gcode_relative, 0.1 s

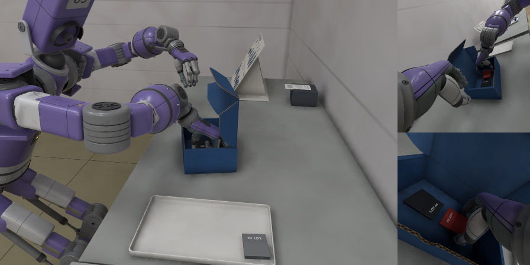R 587 -40 806, 2 0 -100, 99 10 1, 60, tips 15 9 124, 24 84 126, 7 84 126, -10 41 62. L 512 214 965, 21 -27 -94, -57 75 -34, 26, tips 15 -26 124, 24 -67 125, 6 -67 125, -10 -40 66. Base. Camera 579 -956 1300, -2 91 -41, 100 3 1

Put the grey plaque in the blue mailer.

T1 G91 G1 X0.0 Y0.0 Z8.0 A0.0 B0.0 C0.0 S59.8
T2 G91 G1 X0.0 Y0.0 Z0.0 A0.0 B0.0 C0.0 S25.9
